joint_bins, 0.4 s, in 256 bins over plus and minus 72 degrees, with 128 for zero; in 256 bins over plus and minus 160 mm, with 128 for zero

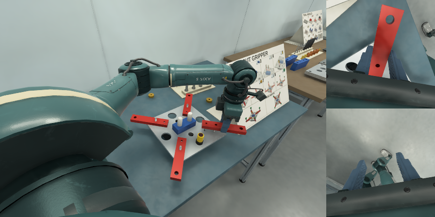R joints 98 97 -94 124 -89 93 -110, 310 -421 167, 0 0 -100, -68 -73 0, 60. L joints 73 42 -75 87 -102 93 -10, 516 234 101, 0 0 -100, -80 -61 0, 31. Torso joints 406. Base. Head 50 40. Camera 84 65 524, 49 59 -64, 76 -64 0

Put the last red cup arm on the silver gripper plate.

128 128 128 128 128 128 128 140 126 127 127 127 127 126 128 0 128 128 128 128 128 128
